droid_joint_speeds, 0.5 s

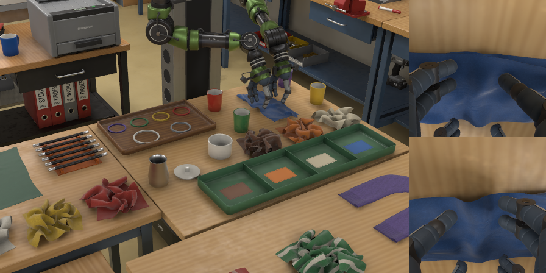R joints -56 -10 99 -34 -65 -116, 328 49 34, 0 5 -100, -100 -1 0, 45, tips 0 -32 145, 12 31 147, -12 31 147. L joints -20 -29 113 -12 -45 -156, 328 143 35, 0 -6 -100, 100 -4 0, 46, tips 0 32 145, 12 -31 146, -12 -31 147. Torso joints 736. Base. Camera 1860 -1159 1003, -73 46 -50, 52 85 1

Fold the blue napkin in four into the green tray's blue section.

[0.00, 0.02, -0.07, -0.01, 0.01, 0.02, 0.64, 0.000, 0.000, 0.000, 0.000, 0.000, 0.000, 0.000, 0.000, 0.000, 0.02, 0.01, -0.05, 0.01, 0.05, -0.01, 0.64, 0.000, 0.000, 0.000, 0.000, 0.000, 0.000, 0.000, 0.000, 0.000, 0.000, 0.000, 0.000, 0.000]
